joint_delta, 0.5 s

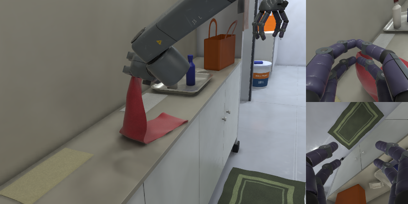R joints 95 30 -83 97 96 -99 -23, 644 -40 1124, 0 0 -100, 0 100 0, 79, tips 22 -49 176, 22 49 176, -22 49 176, -22 -49 176. L joints 54 140 -90 112 -134 -34 -65, 406 681 1114, 98 5 -21, -4 -90 -43, 0, tips 22 4 177, 22 -9 177, -22 -9 178, -22 9 178. Torso joints 676. Camera -434 884 1320, 89 -26 -36, -31 -95 -7

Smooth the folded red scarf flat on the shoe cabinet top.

R499500499500499501499501t500500500i500501500m500501500r500499500 L515484468439491446543500t500483491i500524488m500526487r500475487 T501
